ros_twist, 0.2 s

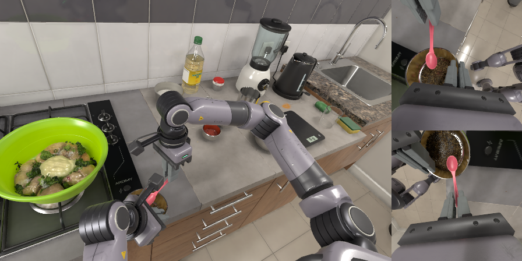R 446 -286 134, -8 7 -99, 85 -51 -11, 11. L 429 -188 86, -28 -54 -80, -88 48 -2, 8. Camera 357 43 624, 11 -73 -68, -94 -30 17

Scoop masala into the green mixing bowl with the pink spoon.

right_twist: {linear: {x: 0.018, y: 0.013, z: -0.048}, angular: {x: -0.06, y: 0.05, z: 0.00}}
right_gripper: {position: 0.000}
left_twist: {linear: {x: 0.000, y: 0.001, z: 0.000}, angular: {x: 0.00, y: 0.00, z: 0.00}}
left_gripper: {position: 0.000}
